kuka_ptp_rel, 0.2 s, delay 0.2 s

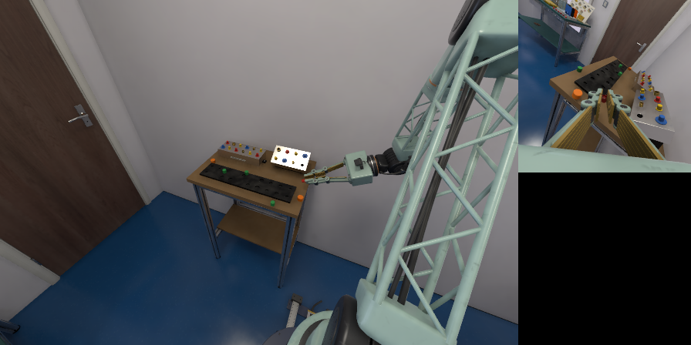R joints 54 44 120 63 72 -9, 582 -271 961, 48 77 -42, 86 -34 37, 12. Torso joints 82. Base. Head -21 39. Camera 59 180 1523, 72 -28 -63, -36 -93 0

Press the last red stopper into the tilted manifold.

PTP_REL {A1 -2.33, A2 -2.90, A3 -0.16, A4 -2.59, A5 -5.04, A6 1.44}
GRIP(10.5)
